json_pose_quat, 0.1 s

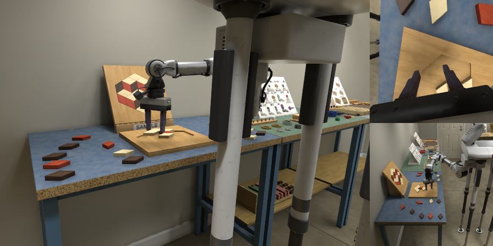R 586 85 77, 1 0 -100, 86 51 1, 52. Base. Camera -232 492 300, 81 -54 -21, -55 -84 2
{"arm": {"position": [0.586, 0.085, 0.077], "rotation": [0.003, 0.496, 0.868, 0.002], "gripper": 0.052}, "base": [0.000, 0.000, 0.000]}

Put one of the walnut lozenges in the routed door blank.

{"arm": {"position": [0.549, 0.131, 0.077], "rotation": [0.001, 0.494, 0.870, 0.003]}}
